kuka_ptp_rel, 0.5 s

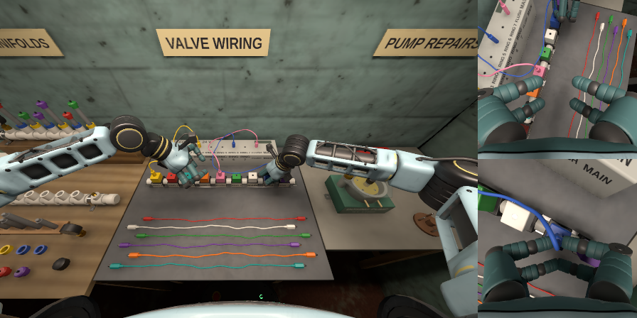R joints 79 45 -97 107 68 -66 129, 495 -129 62, 25 12 -96, 46 -89 1, 5, tips 19 -10 106, 19 11 106, -19 5 106, -19 -4 106. L joints 79 66 -81 122 99 -58 68, 435 113 189, 15 -57 -81, -97 -26 0, 35, tips 19 26 110, 19 -25 110, -19 -26 110, -19 26 110. Torso joints 693. Base. Head 0 49. Camera 131 1 591, 66 0 -75, 0 -100 0

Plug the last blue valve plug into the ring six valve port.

R: PTP_REL {A1 -1.37, A2 -0.70, A3 -0.35, A4 -1.80, A5 -0.80, A6 1.26, A7 -0.61}
R: GRIP(0.0)
L: PTP_REL {A1 -0.03, A2 -0.48, A3 -0.03, A4 -0.75, A5 0.17, A6 -0.14, A7 -0.29}
L: GRIP(34.6)
